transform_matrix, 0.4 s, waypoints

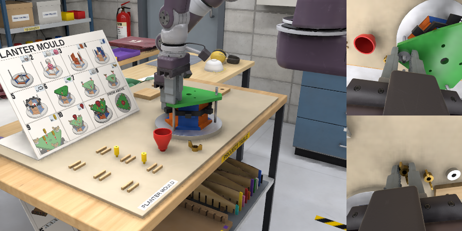R 567 -81 25, 0 0 -100, 1 -100 0, 18. L 432 89 129, 1 0 -100, 0 -100 0, 24. Base. Camera -88 901 467, 50 -78 -38, -84 -54 0
right matrix: 1.000 0.006 -0.001 0.567 0.006 -1.000 0.001 -0.081 -0.001 -0.001 -1.000 0.025; gripper: 0.018
left matrix: 1.000 0.000 0.007 0.432 0.000 -1.000 -0.003 0.089 0.007 0.003 -1.000 0.129; gripper: 0.024
base: 0.000 0.000 0.000

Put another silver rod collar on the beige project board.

right matrix: 1.000 0.006 -0.001 0.567 0.006 -1.000 0.001 -0.081 -0.001 -0.001 -1.000 0.029; gripper: 0.030
left matrix: 1.000 0.000 0.006 0.432 0.000 -1.000 -0.003 0.089 0.006 0.003 -1.000 0.135; gripper: 0.001
